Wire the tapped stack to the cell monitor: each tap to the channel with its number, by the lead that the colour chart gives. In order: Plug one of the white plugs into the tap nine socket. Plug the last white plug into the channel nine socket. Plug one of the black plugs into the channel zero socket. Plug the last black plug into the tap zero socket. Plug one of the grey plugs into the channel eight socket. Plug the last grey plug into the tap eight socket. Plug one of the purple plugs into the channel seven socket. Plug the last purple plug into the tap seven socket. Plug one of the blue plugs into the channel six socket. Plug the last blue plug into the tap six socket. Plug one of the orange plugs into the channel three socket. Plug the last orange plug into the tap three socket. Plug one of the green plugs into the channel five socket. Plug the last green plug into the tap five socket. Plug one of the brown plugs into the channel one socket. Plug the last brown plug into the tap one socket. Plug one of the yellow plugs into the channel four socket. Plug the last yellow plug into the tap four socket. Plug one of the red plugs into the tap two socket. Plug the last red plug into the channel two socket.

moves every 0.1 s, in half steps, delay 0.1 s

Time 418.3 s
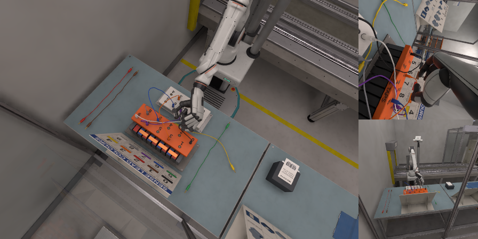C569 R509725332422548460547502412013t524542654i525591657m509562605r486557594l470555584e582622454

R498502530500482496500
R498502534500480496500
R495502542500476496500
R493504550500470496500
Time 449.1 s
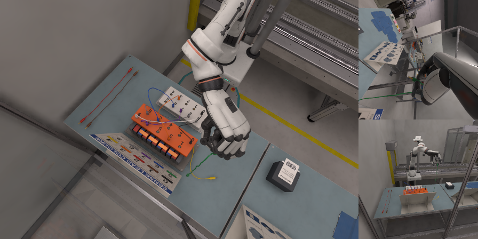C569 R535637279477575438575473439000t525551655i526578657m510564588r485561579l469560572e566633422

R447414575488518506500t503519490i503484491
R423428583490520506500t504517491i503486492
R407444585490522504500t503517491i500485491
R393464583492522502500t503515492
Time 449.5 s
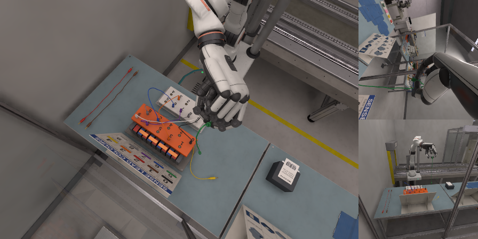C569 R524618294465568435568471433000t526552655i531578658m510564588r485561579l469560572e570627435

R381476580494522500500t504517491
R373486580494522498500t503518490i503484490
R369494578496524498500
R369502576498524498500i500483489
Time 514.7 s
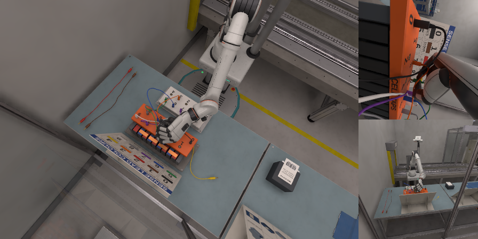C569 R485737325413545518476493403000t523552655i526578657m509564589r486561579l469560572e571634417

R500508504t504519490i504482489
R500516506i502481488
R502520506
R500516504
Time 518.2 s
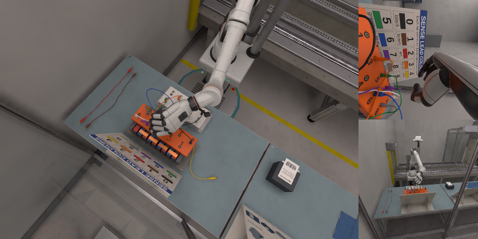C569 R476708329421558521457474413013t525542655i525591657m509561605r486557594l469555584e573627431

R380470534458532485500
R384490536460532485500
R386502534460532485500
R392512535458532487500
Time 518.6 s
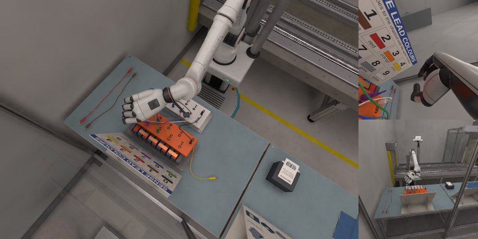C569 R454705335433572520437460434013t525542655i525591657m509561605r486557594l469555584e568629430

R394520535458532487500
R398530533458534485500
R404536531460532485500
R408542531460532487500
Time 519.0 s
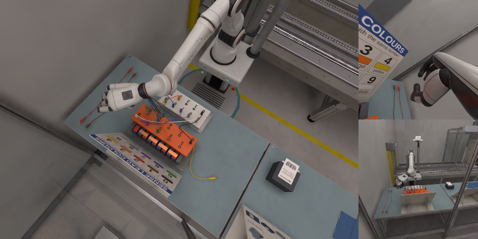C569 R432711342447584510419453466013t525542655i525591657m509561605r486557594l469555584e557634426

R414546531460532487500
R418554529458534487500
R422558527458534485500
R428564525458532485500
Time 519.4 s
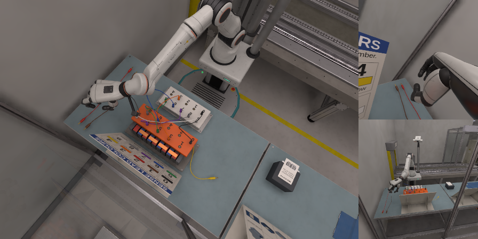C569 R414722347458590495409458501013t525542655i525591657m509561605r486557594l469555584e545641422

R432568525460532485500
R438576523460534485500
R444580519460534485500
R454586517460532487500
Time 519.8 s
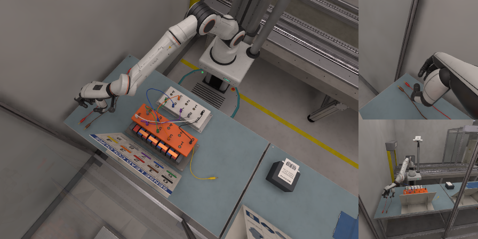C569 R398739351466590474410478538013t525542655i525591657m509561605r486557594l469555584e530655418

R462586515462530487500
R474584510468526488500
R482574504476522492500
R492554500484514496500
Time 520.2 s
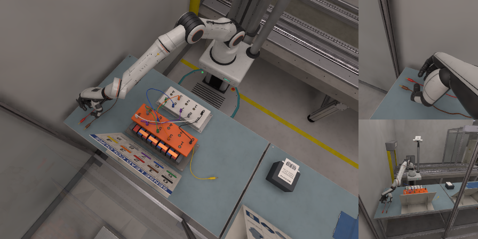C569 R392754353468586460417495556013t525542655i525591657m509561605r486557594l469555584e523663417

R498534498492506498500
R502512500498502500500
hold
hold
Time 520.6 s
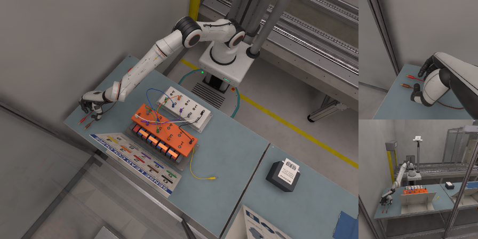C569 R391761352467584456420500560013t525542655i525591657m509561605r486557594l469555584e520668416

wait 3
R502498500
hold
R504498500
R504498500
hold
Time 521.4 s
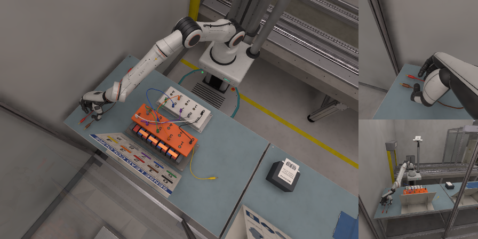C569 R391761352467584457420500560013t525542655i525591657m509561605r486557594l469555584e520668416

hold
R498500496
R494504488
R488512478
R482516468498502500500
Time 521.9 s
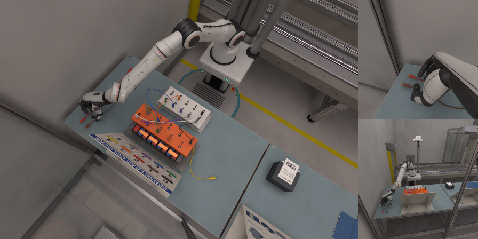C569 R390762350467584457420500560013t525542655i525591657m509561605r486557594l469555584e519672414

R480528464
R480536464500504502500
R486540476
R494536488
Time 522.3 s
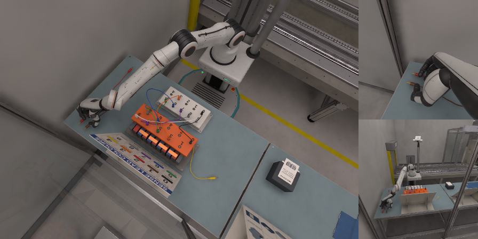C569 R386768343467584457421500561013t525542655i525591657m509561605r486557594l469555584e516683410

R498526498
R502518500
R502512502
R504514502
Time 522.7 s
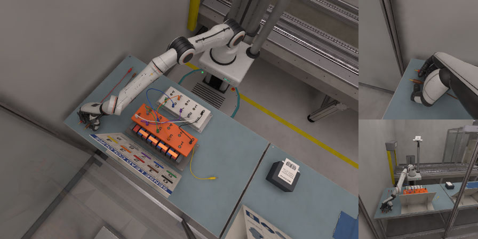C569 R385774342466584458422499562013t525542655i525591656m509561605r486557594l469555584e515689409

hold
R504514500i499500501
hold
hold
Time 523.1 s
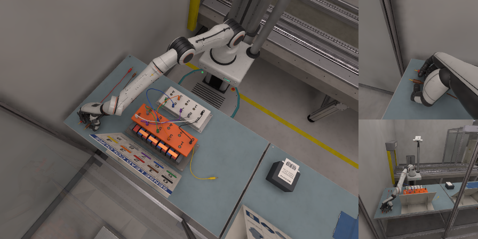C569 R385774342465584458422498562012t525542655i525591656m509561605r486557594l469555584e515690409

hold
R504508502
R504504502
R504504502
R504504502
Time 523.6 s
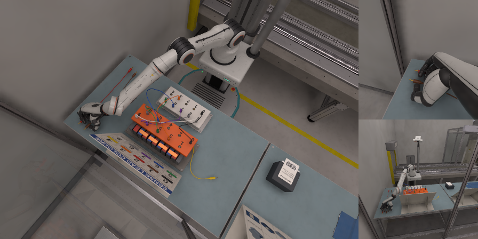C569 R385774341465584458422498562012t525543655i525591657m509561605r486557594l469555584e515690409

hold
hold
Rt500503500i500496500
Rt500505500i501495500
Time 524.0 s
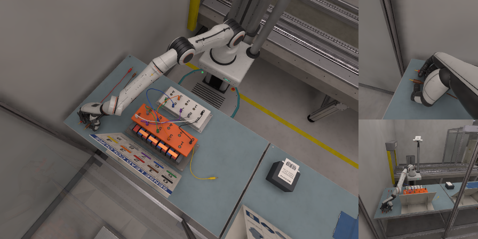C569 R385774341465584458422499562012t525543655i525591657m509561605r486557594l469555584e515689409

Ri501495500
Rt500503500i501495500
Rt500502499i500496500
Rt500503500i500496501
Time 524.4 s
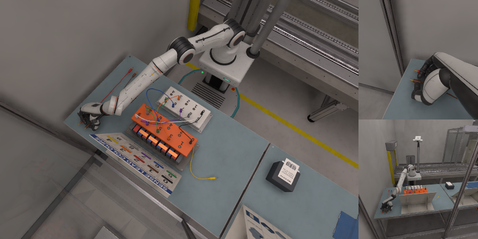C569 R385774341465584458422499562004t525547655i526584656m509561605r486557594l469555584e515689409

Rt500503500i500496501
Rt500504500i500496500
Rt500504500i501495500
Rt500500499i500499499l501500500
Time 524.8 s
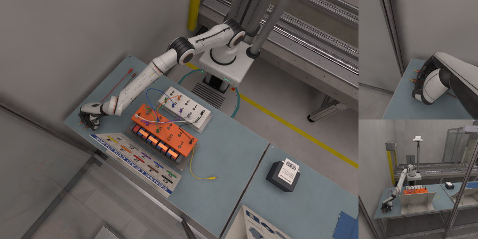C569 R385775341466584458422499562000t525550655i526579657m509561605r486557594l469555584e515690409

Rt500502498i500497498m499501499r500500498l501500499
Rt500505497i500496497m500500496r500500496l501501496
Rt501507497i501495498m500500495r500500496
R502504502m500500495r500500496l501501496
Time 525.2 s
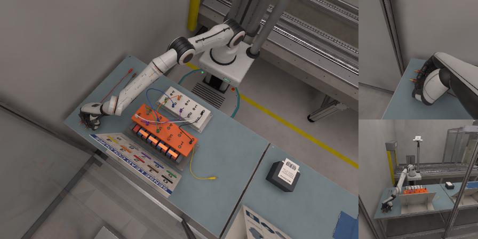C569 R385775341466584458422499562000t524550655i526578656m509562603r486557592l470556583e515690409

R502506502m500500495r500500496l501501497
R502506502m500500496r500500496l501501497
R502504502m500500496r500501496l500501497
R502494502m500500496r500501496l500500497
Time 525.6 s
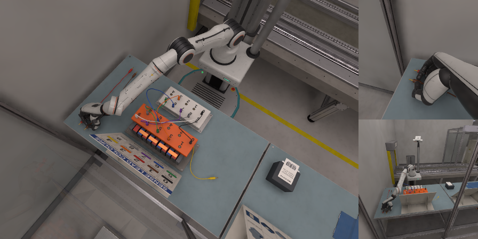C569 R385775341465584458422499562000t525550655i527577657m509562597r486557587l470557578e515690409

R502484502m500500496r499501496l500501497
R502474502m500500496r499501496l500501497
R502468500t500505498i500496498m500501497
R502468500t500503499i500498499m500502499r500502499
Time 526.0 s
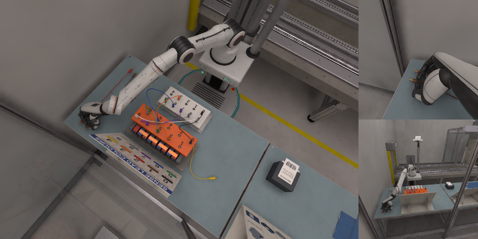C569 R385772342466584457422499562000t525551655i526578657m509562591r486559581l469559573e515687409

R502470500m500501502r500501501l500499502
R502482502m500500503r500501502
Rm500499503r500500502l501499502
hold
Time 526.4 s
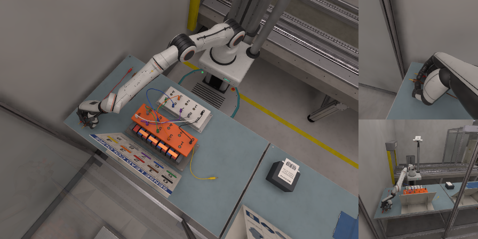C569 R385768341466584457422500562000t524551655i526578657m509563592r486560582l469558575e516685409

hold
hold
R502494502
R502492500
R504486500m500500501r500500501l500500501
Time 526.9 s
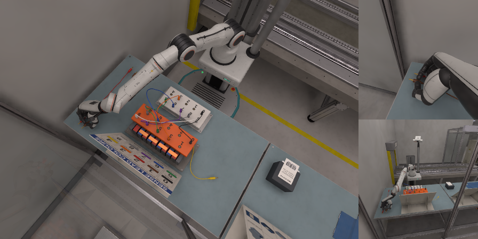C569 R385767342466584457422500562000t524551655i526578657m509562594r486559583l470558575e516685410

R504482500
R504476502
R506474502
R510470502498500502500
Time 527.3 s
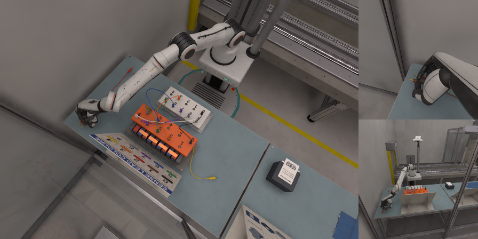C569 R385764342466584457422500562000t524551655i526578657m509562594r486559584l469558576e516683410

R510464500
R512458500500498502500
R516454500
R520452500502496502500
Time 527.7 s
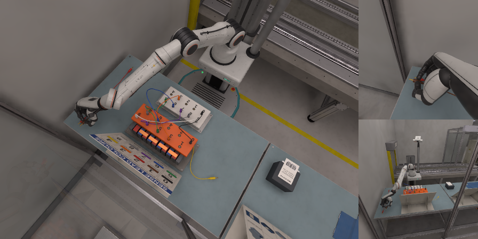C569 R387756341465583456421499561000t524551655i526578657m509562594r486559584l469558576e519677411

R522448500504496502500i501497498
R524444500506496504500
R528440500508494506500
R532438504510494506500
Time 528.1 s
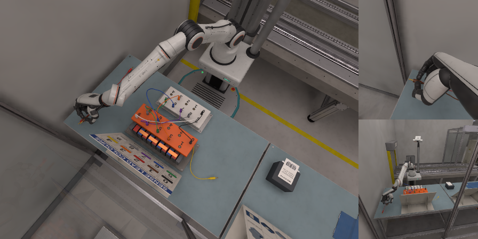C569 R393743341463583459419493558000t524551655i527578657m509562594r486559584l469558576e524666413

R534436506512494506500
R536436510512492508500t501504498
R538436515514492508500i500496498m500501499r500500498l501501499
R540436523516494508500t500505498m500501497r499501497l501501498
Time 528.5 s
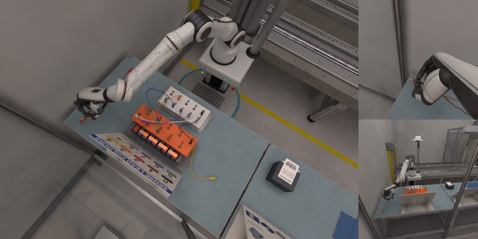C569 R399731343461584463417485554000t525551655i527578657m509562594r486559584l469558576e530657415

R542440529520492508500t501506498i501495497m500501497r499501497l500501497
R541444539522492510500i501494497m500501497r500501497
R541448551522492510500t501506497r500501498
R541452563524494510500m500500498l500501499
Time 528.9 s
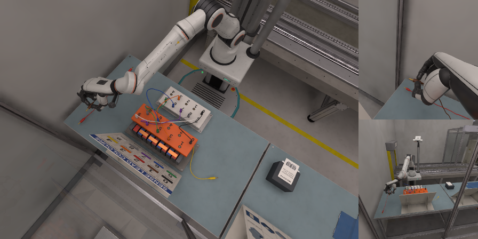C569 R407719350456586473416471546000t525551655i526578657m509564591r486560580l469559573e539646420

R541456573528494512500
R541464581530494512500
R539468591530496510500
R539468597530496510500
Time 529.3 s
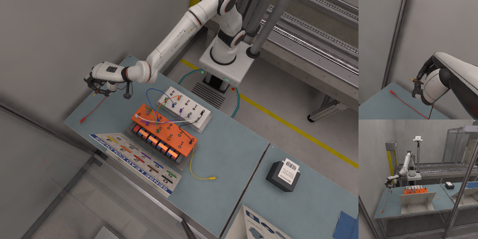C569 R416710367448585489418455534000t525551655i526578657m509564589r486561580l468560573e550635429

R539468599530496512500
R541468599530496512500
R539466597530498512500
R541460593528498514500
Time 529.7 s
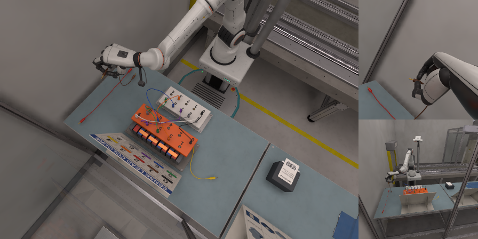C569 R425702391439579507423439518000t525551655i526578657m509564589r486561580l468560573e564626443

R541454585528496516500
R543444571526494518500
R543436559524492520500
R543426541522492524500
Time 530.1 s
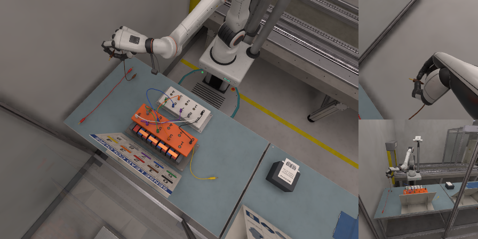C569 R433691405430569516430429504000t525551655i526578657m509564589r486561580l468560573e575623452

R544416523522490526500
R546406503520488528500
R550400491518486530500
R552392477518482532500
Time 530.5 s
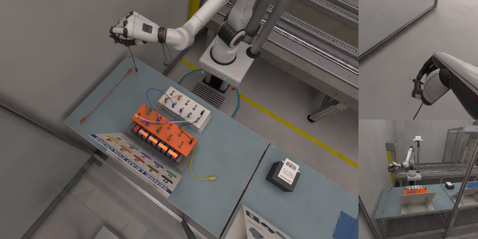C569 R442671409416550519447416486000t525551655i526578657m509564589r486561580l468560573e588622461

R554390465516482534500
R559390451516480536500
R563394443515480538500
R569396435513478538500
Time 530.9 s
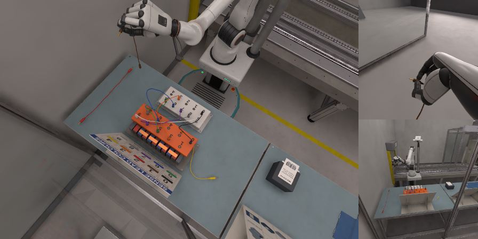C569 R454647400404525511472409469000t525551655i526578657m509564589r486561580l468560573e598624470

R575400429513476538500
R581410425513476540500
R587418421513474540500
R595432419512472536500
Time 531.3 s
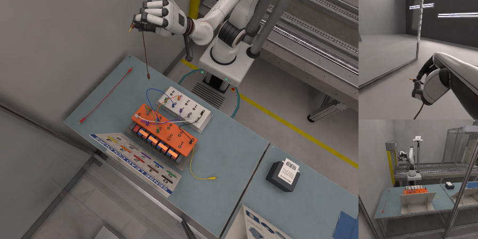C569 R474623381400493495508411456000t525551655i526578657m509564589r486561580l468560573e601626477

R603442419512472536500
R607456419512470534500
R609468419514466528500
R615480418514464526500
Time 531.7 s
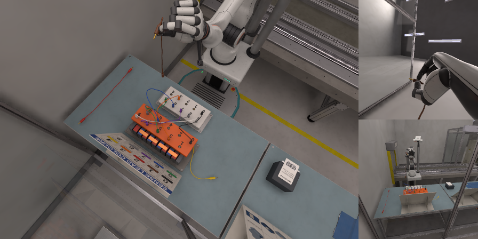C569 R494613365406474476535419453000t525551655i526578657m509564589r486561580l468560573e601626480

R615494422514464524500
R613508419516464520500
R613518419518464520500
R609534421518464518500
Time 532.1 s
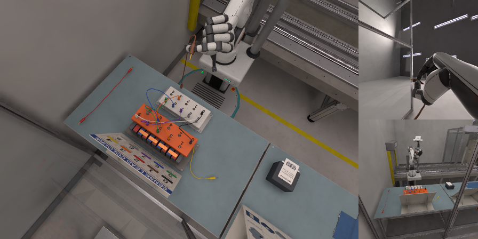C569 R523613344422463449560433456000t525551655i526578657m509564589r486561580l468560573e597626483

R607546421520464518500
R603560421522464518500
R595570423524466518500
R589584425526468518500
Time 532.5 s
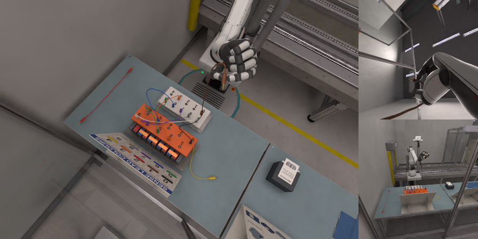C569 R546625325442464427578449463000t525551655i526578657m509564589r486561580l468560573e592624477

R577584433524472516500
R547556459516480510500
R516520486
hold
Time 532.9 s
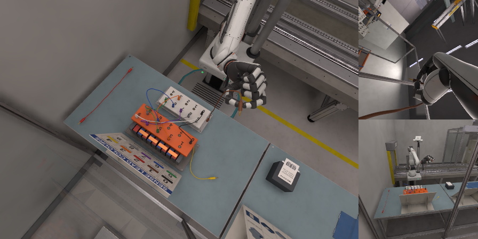C569 R558637315454468417586459468000t525551655i526578657m509564589r486561580l468560573e589623470

Rr500501499
Rt500504498i501496498
Ri501497499m500500502r500499502l501499502
R496500500m500499504r500498503l501498503
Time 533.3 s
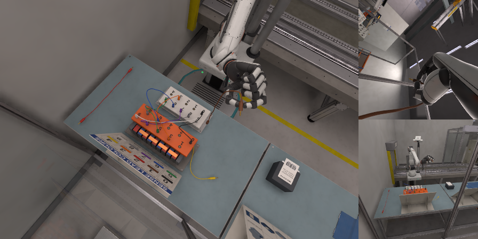C569 R558637315455469416586459469000t525551655i526578657m509564590r486561580l469560573e589623470

R494500500m500499504r500498503
Rt500504499m500499503r500499502l501499502
hold
hold
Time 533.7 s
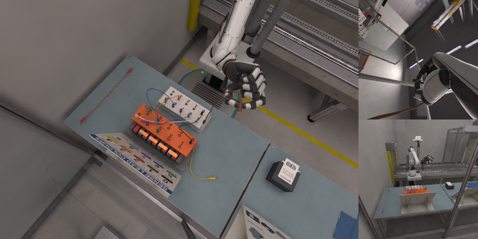C569 R557638315455469416586459469000t525551655i527578657m509562594r486559584l469558576e589623469

R526544478510490508500
R553588453520480514500
R559608443522476516500t500504498i500495498
R551604451522474516500t500505498m500501499r500501499l501500499
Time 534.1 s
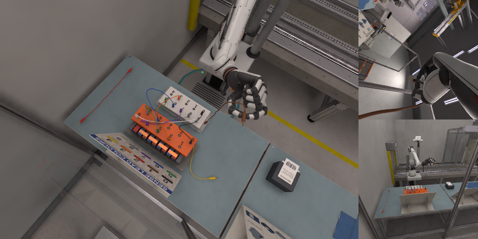C569 R564650308465474410591468474000t525551655i527578657m509562594r486559584l469558576e587622463

R542602463522474518500t500506497i501494497m500501498r500501498l500501498
R532598470520476518500m500501497r499501497
R524590480518478516500t500507497i501493496m500501497r499501497l500501498
R516582490518478516500
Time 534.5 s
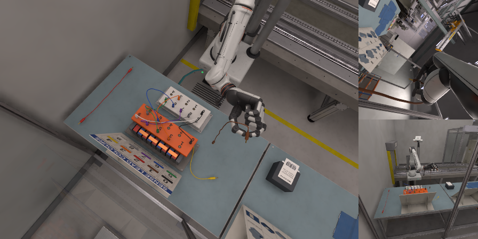C569 R575675298486486402598485488000t524551655i526578657m510564591r485560581l469559574e580623445

R504566502514480518500m500500498l501501499
R494556512512482518500r500501499
R488544524512484518500
R482532534510486518500
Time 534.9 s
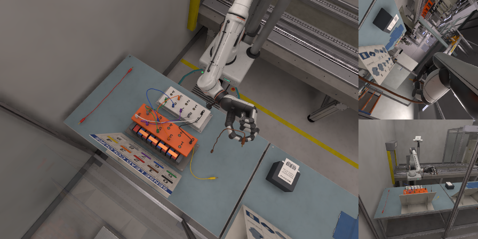C569 R575687299499493400600497499000t524551655i526578657m510564589r485561580l469560573e576625439

R473524544508488520500
R467520548508490520500
R463514554508492520500
R461512559508494520500
